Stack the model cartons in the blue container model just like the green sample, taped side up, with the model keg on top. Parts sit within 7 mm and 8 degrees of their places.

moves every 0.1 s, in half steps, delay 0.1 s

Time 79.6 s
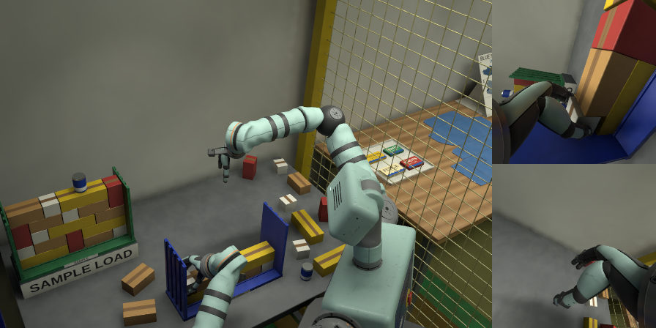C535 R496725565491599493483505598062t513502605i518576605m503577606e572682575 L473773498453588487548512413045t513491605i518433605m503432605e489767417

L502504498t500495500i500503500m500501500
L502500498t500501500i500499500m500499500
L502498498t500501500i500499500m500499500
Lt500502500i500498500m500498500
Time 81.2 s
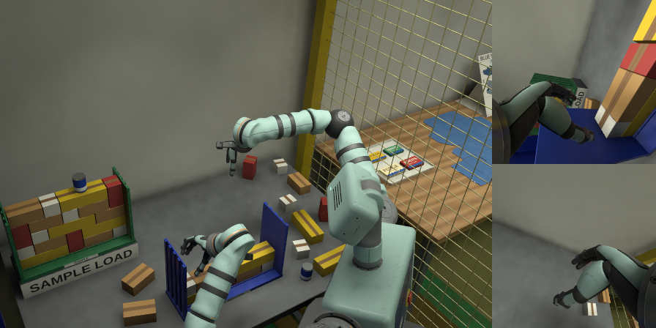C535 R502734586487599492490507599062t513502605i518577605m503577606e582689584 L478752500454588488547513413063t513498605i518423605m503423605e486758427

R530536592494514509500 L506408489501498496500e466370486
R530534592497516508500 L480422471504496490500e478402460
R530536592497516508500 L453436450507494483500e487450441
R530536592496516510500 L431454436510492475500
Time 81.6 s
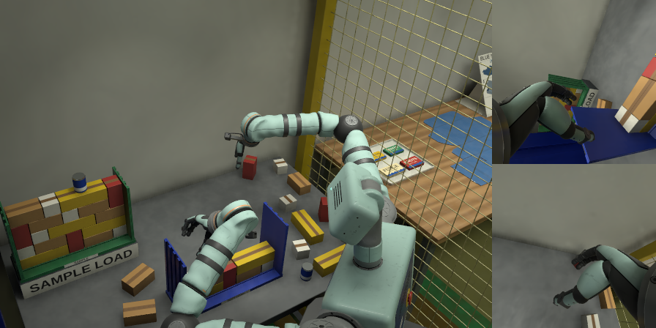C535 R507743608480597489501511599062t513502605i518577605m503577606e591697589 L477733496457590488550512414063t513498605i518423605m503423605e478732425

R530534594496516510500 L420472433511490471500
R529532596496516510500 L414482430511488471500e501524443
R529532596496516510500 L412488429511488471500e504526452
R532532594496514510500 L414490430510490473500e504520460
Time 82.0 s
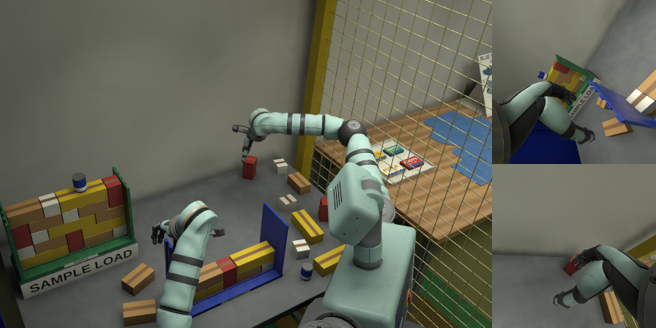C535 R513751630472595488512516598062t513502605i518577605m503577606e596702592 L459728482479598494558507419063t513498605i518423605m503423605e478732410

R530532592496514510500 L416488430510490473500e505512468
R526536581499512508500 L421488435509490479500e503502480
R520540566499508504500 L432490447506492487500e502498490
R513542545500504502500 L448492457503496494500e498498500
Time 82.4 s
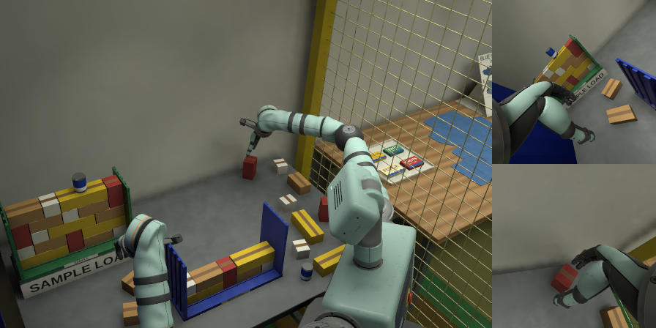C535 R519760650466593488520520596062t513502605i518577605m503577606e594707593 L442726467498600501564502424063t513498605i518423605m503423605e479734402

R507538521502502502500 L463490468
R503524507 L477492480
L491494491
hold
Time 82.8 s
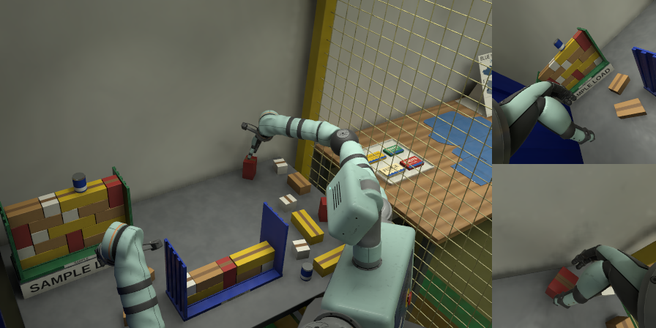C535 R520767655465593488521520596062t513502605i518577605m503577606e592712594 L434725462500600502565502424063t513498605i518423605m503423605e479733401

R501496496
hold
hold
R501512496
R501528496t500502500i500497500m500497500
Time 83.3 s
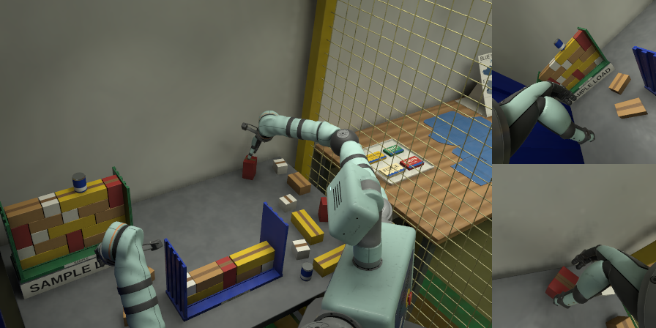C535 R520767655465593489521520596062t513502605i518577605m503577606e592712594 L434725462499600502565502424063t513498605i518423605m503423605e479733401

R503536496t500508500i500492500m500492500
R503534496t500512500i500488500m500488500
R503524496t500511500i500488500m500488500
R500512498t500501500i500488500m500491500
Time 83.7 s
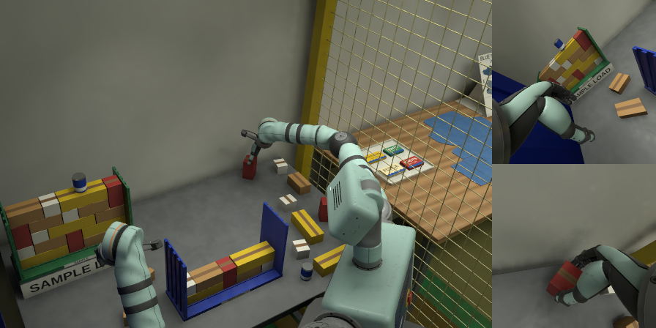C535 R520775655465593489521520596050t513508605i518570605m503570606e591715594 L434725462499600502565502424063t513498605i518423605m503423605e479733401

R501506496t500505500i500498500m500499499
Rt500513499i499496499m500499499
Rt501521498i499495499m500499499
Ri499493499m500497499
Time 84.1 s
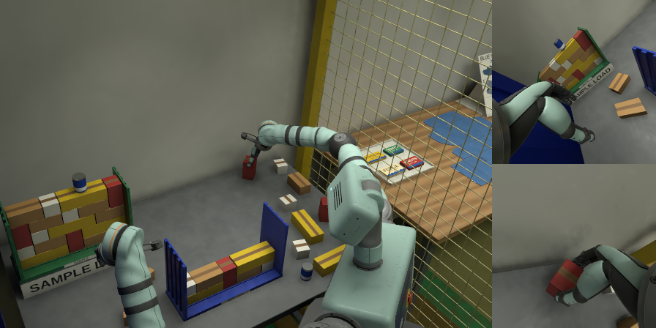C535 R520777655465593489521519596048t513506605i518567606m503567605e591716594 L434725461499600502565502424063t513498605i518423605m503423605e479733401

R502496498t501519498i500490499m500494499
R501474494m500493499
R498448486
R489434456500498500500
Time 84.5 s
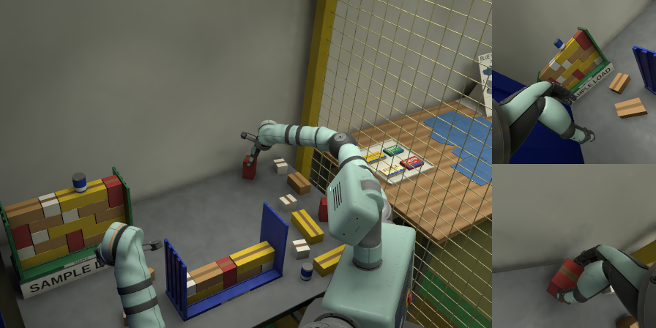C535 R520775654465593489521519596046t513509605i518568605m503568605e591715594 L434725462499600502565502424063t513498605i518423605m503423605e479733401

R479436426500494500500
R474446409500492500500 L503498494500500498500
R471456400498488500500
R470464398498484500500e501474494
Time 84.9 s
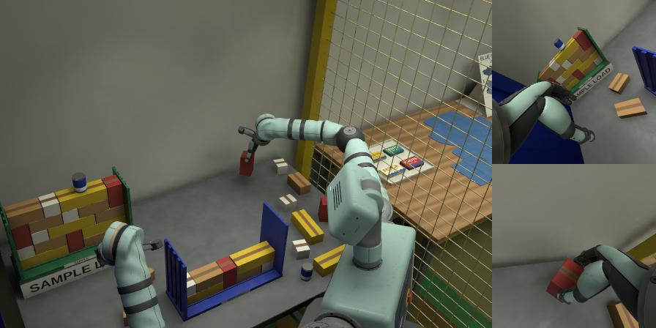C535 R516763641465593488518519597046t513509605i518568605m503568605e596708593 L434725461500600501565501424063t513498605i518423605m503423605e479733401

R468470396498482500500
R468472396498482500500
R470474396498480500500
R468476394498480500500
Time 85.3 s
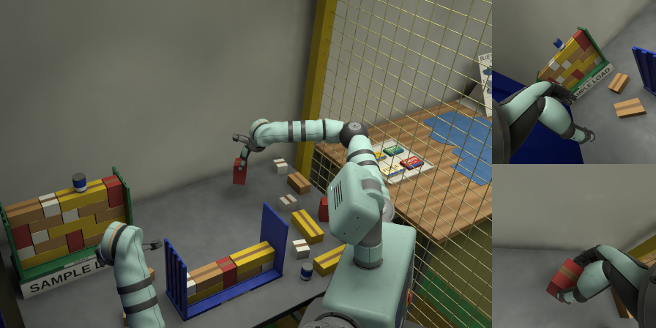C535 R509756618467593484506519598046t513509605i518568605m503568605e597704592 L434725462500600502565501424063t513498605i518423605m503423605e479733401

R466474393498480500500
R468476396500480500500
R468478394500480500500
R470478394498480500500
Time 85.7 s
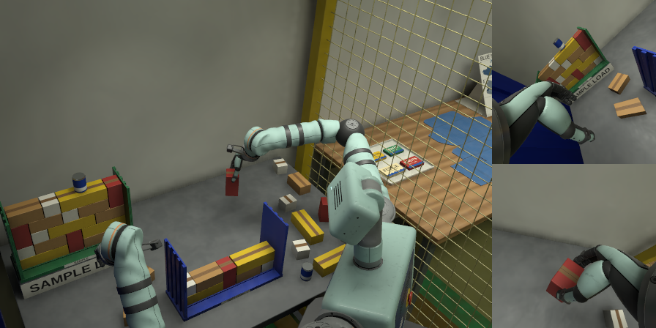C535 R502752595470593479491519598046t513509605i518568605m503568605e593701591 L434725462500600501565501424063t513498605i518423605m503423605e479733401

R470478396498482500500e452482484
R468478396498482500500e447478479
R468478396500480500500 L502496498
R470480396500480500500
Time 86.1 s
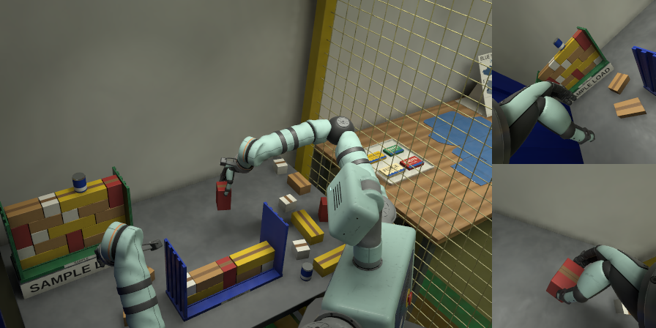C535 R496748572473593475477519595046t513509605i518568605m503568605e583697587 L434725461500600501565501424063t513498605i518423605m503423605e478733401

R470482396498480500500
R470482396498480500500
R470484398500480500500
R470486398500482502500
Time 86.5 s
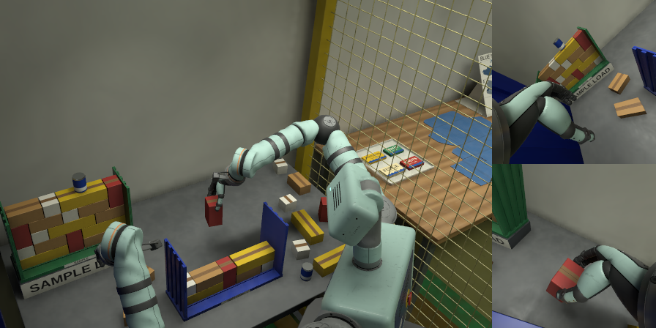C535 R489744548478593471463520591046t513509605i518568605m503568605e570693581 L434725461500600501565501424063t513498605i518423605m503423605e478733401

R470486396500482502500
R470486396498482500500
R470488396498482500500
R470494398500486502500
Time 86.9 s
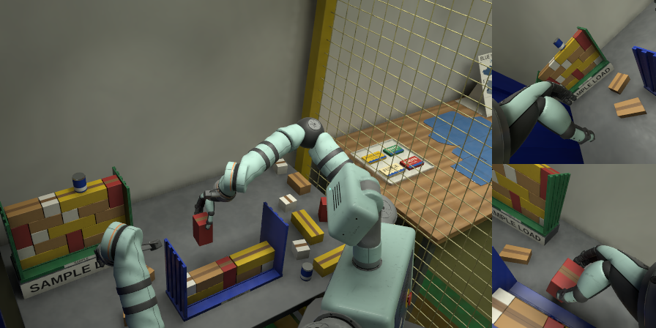C535 R482742525483593468451520585046t513509605i518568605m503568605e556690570 L434725461500600502565501424063t513498605i518423605m503423605e478733401

R471504402500490502500
R477518417498492502500
R482528434
R490534462500498502500
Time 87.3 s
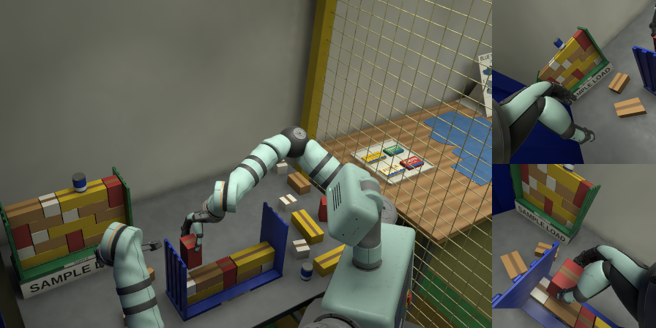C535 R475744504486593467443520580046t513509605i518568605m503568605e545690556 L434725461500600502565501424063t513498605i518423605m503423605e478733401

R498532486
R502518498
hold
R504496501
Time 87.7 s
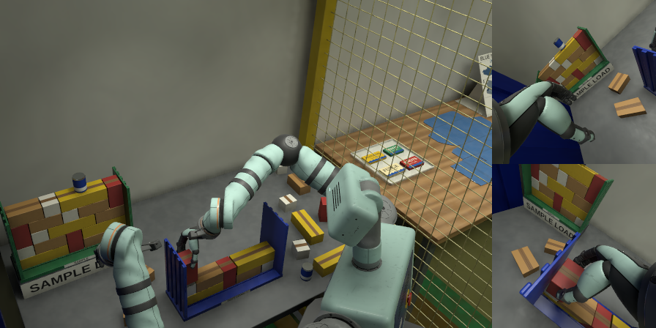C535 R474751498485593467443519579046t513509605i518568605m503568605e540693551 L434725461500600502565501424063t513498605i518423605m503423605e478733401

hold
hold
hold
R503496505
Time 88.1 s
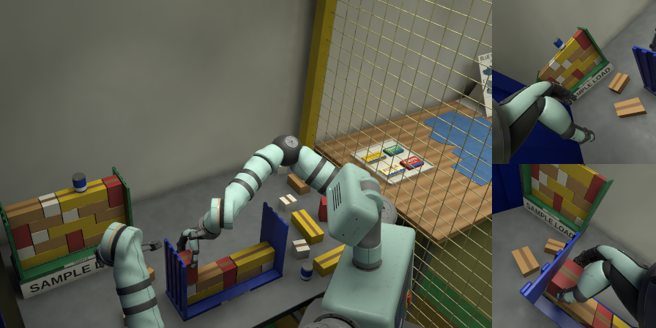C535 R474751498485593467442519579046t513509605i518568605m503568605e540693551 L434725461500600502565501424063t513498605i518423605m503423605e479733401

hold
R503496505
hold
hold
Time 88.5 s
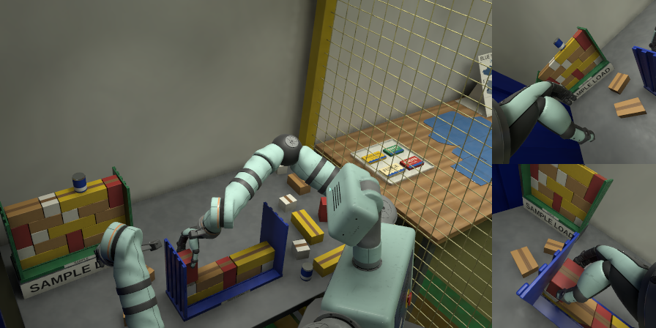C535 R474751499485593467442519579046t513509605i518568605m503568605e541693552 L434725461500600502565501424063t513498605i518423605m503423605e478733401

hold
R498504498502502502500
R495512495504504503500
R495512495
R498508498t500513498i500492499m500495499
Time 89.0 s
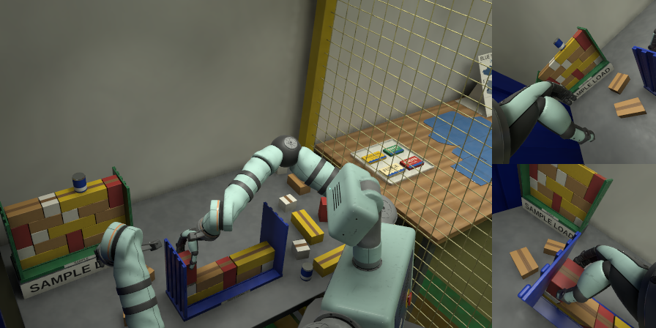C535 R473752498484593468444518581046t513509605i518568605m503568605e540694550 L434725461500600502565501424063t513498605i518423605m503423605e478733401

R502504500t500504500i500497500m500498500
Rt500499500i500501500m500501500
R504498501t500499500i500502500
Rt500499500i500502500m500502500
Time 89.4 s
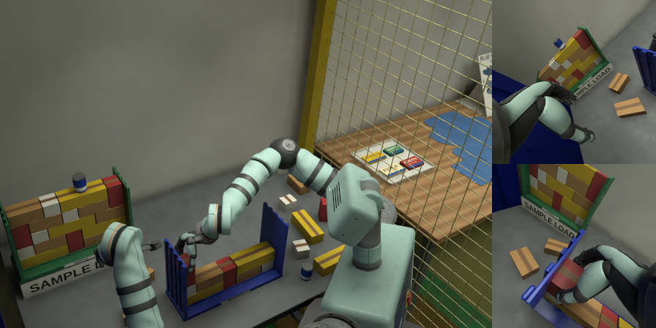C535 R472754498484593468444517581049t512507605i518569605m503569605e539695550 L434725461500600502565501424063t513498605i518423605m503423605e478733401

Rt500498500i500503500m500503500
Rt500495500i500506500m500506500
Rt500494500i500507500m500507500
Rt500496500
hold
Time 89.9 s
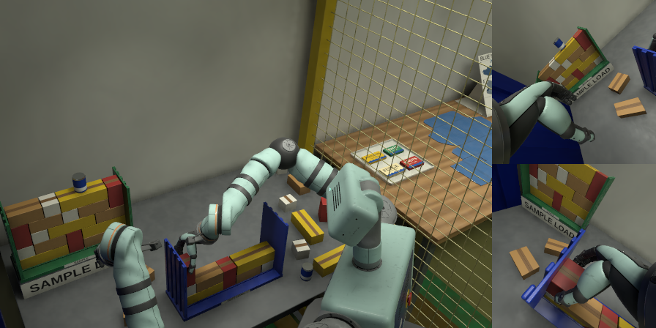C535 R472754497484593468444518581058t512503605i518575605m503575606e539695550 L434725461500600502565501424063t513498605i518423605m503423605e478733401

R504484501
R504456503
R506438513
R514438537
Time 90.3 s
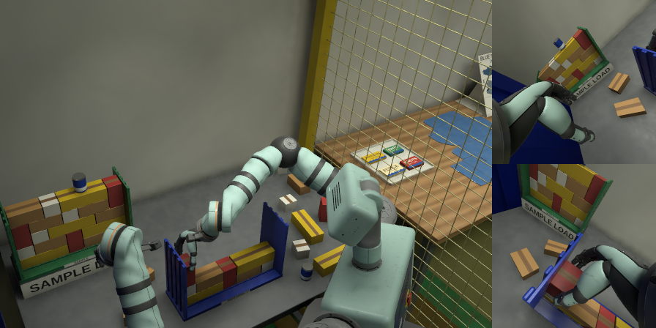C535 R472750498484593468444518581063t512502605i518577605m503577605e540693550 L434725461500600502565501424063t513498605i518423605m503423605e478733401

R525446561502502500500
R532456582502502498500
R536470593505504497500t500502500i500499500m500499500
R539486599507504495500t501506500i500496500m500498499
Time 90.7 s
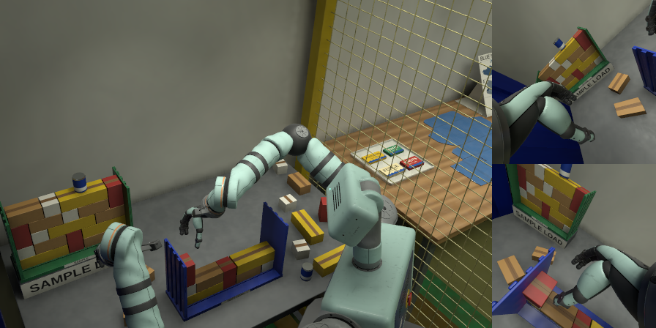C535 R476738510483594469444517581063t512501605i518577605m503577605e548687559 L434725461500600502565501424063t513498605i518423605m503423605e478733401

R541496600507506493500t500502500i500499500m500499500
R541502600507506493500t500499500
R541506600507506495500
R543508600507506493500
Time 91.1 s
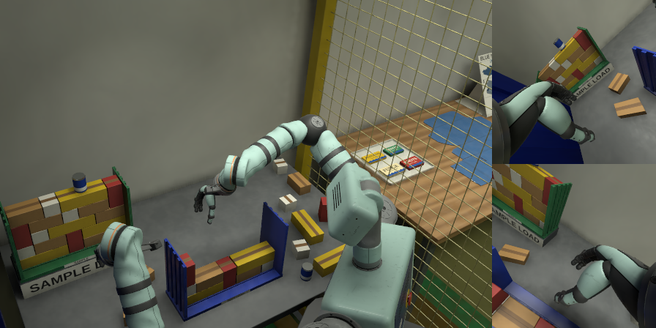C535 R484737532486596474448515584059t513504605i518575605m503576605e561687572 L434725461500600502565501424063t513498605i518423605m503423605e479733401

R543510600509506493500
R541512598509506493500
R541512598507506495500
R541512598507506495500
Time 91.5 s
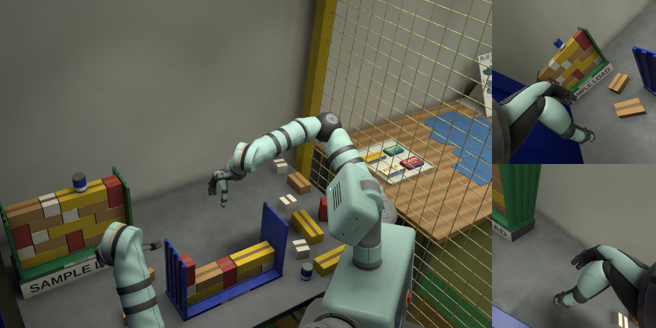C535 R494741558489598481453512587061t512502605i518576605m503576605e577692584 L434725461500600502565501424063t513498605i518423605m503423605e478733401

R541512596509508493500
R541514596509508493500
R541514596509506495500
R541514596509506495500
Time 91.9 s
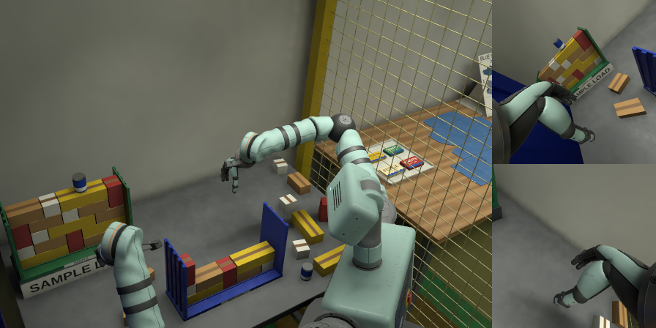C535 R502744577492599486458509590061t512502605i518576605m503576605e586695588 L434725461500600502565501424063t513498605i518423605m503423605e478733401

R541514596507506495500
R542516594507506495500
R541516596509506495500
R541514596509506495500
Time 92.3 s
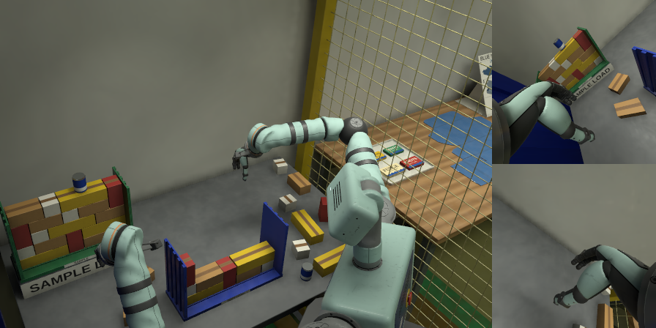C535 R510748599495600492462506592061t512502605i518576605m503576605e597700591 L434725461500600502565501424063t513498605i518423605m503423605e478733401

R542514594509506495500
R542516594509506495500
R544518592507506497500
R546518592504504499500
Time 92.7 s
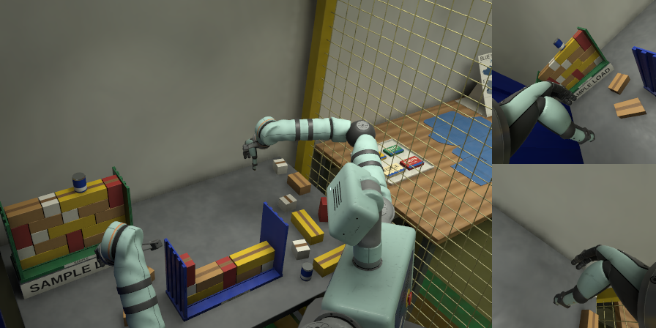C535 R519752621499600498466502594061t512502605i518576605m503576605e603703592 L434725462500600502565501424063t513498605i518423605m503423605e478733401

R546520592
R546520590
R549522589502500500500
R551526585e495510503
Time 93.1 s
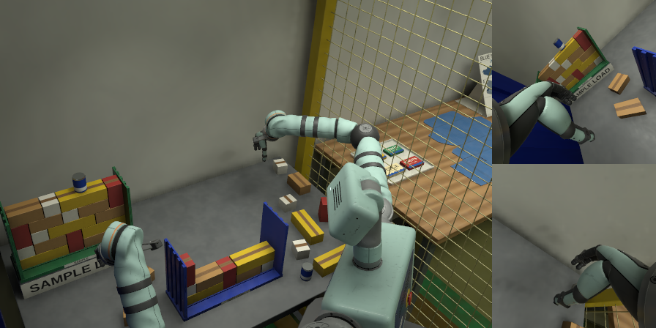C535 R529757643500600499467501595061t512502605i518576605m503576605e607706593 L434725462500600502565501424063t513498605i518423605m503423605e478733401

R555530578
R561536564
R561544548
R554548531
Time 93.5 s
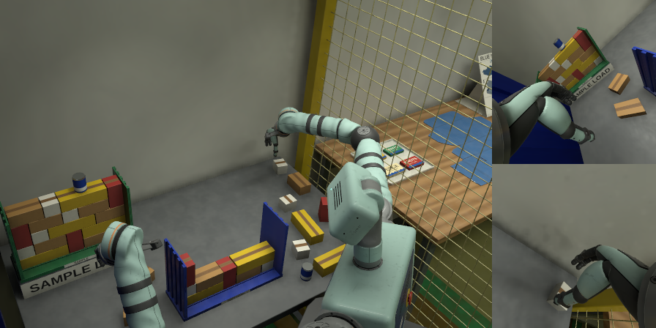C535 R541765661500600499467501595061t512502605i518576605m503576605e608709594 L434725462500600502565501424063t513498605i518423605m503423605e479733401

R542546517
R527538508
R514526502
hold
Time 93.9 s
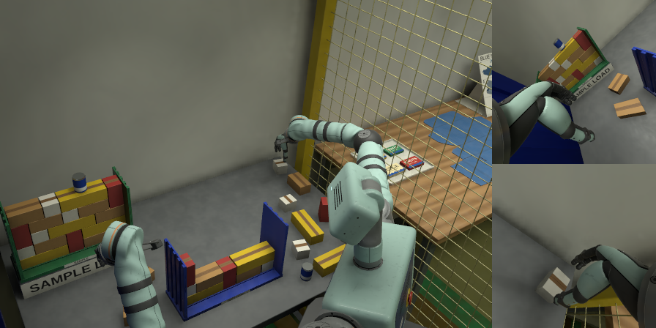C535 R550776666500600500467500595061t512502605i518576605m503576605e610712594 L434725462500600501565501424063t513498605i518423605m503423605e479733401

hold
hold
hold
hold
R499496496
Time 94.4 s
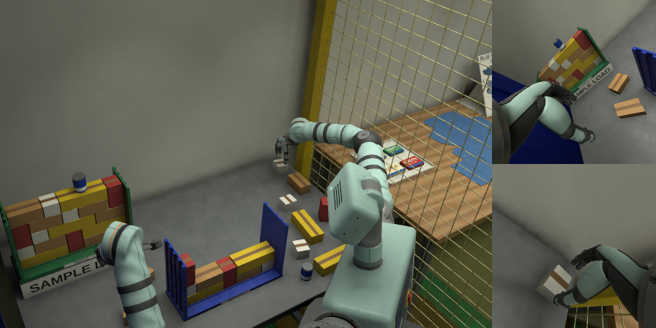C535 R551777666500600500467500595061t512502605i518576605m503576605e610713594 L434725462500600501565501424063t513498605i518423605m503423605e479733401

R499496494
hold
R501494496
hold
hold
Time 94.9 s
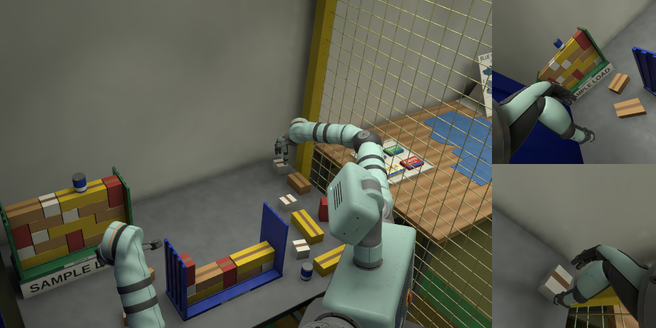C535 R550777666500600500468500595061t512502605i518576605m503576605e610712594 L434725462500600501565501424063t513498605i518423605m503423605e479733401

R501512496
R501530496t500502500i500498500m500497500
R501534496t500508500i500492500m500492500
R501532496t500511500i500488500m500488500
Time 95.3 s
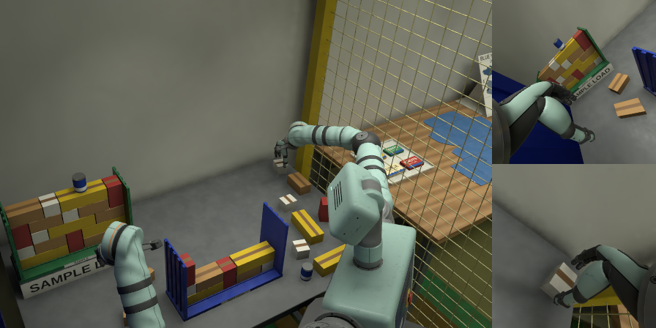C535 R550782666500600500468500595059t513503605i518575605m503575605e610714594 L434725462500600501565501424063t513498605i518423605m503423605e479733401

R501524496t500511500i500489500m500488500
R500512498t500506500i500492500m500488500
R503506496t501505500i500498500m500499500
R503504496t501512499i499495499m500499499
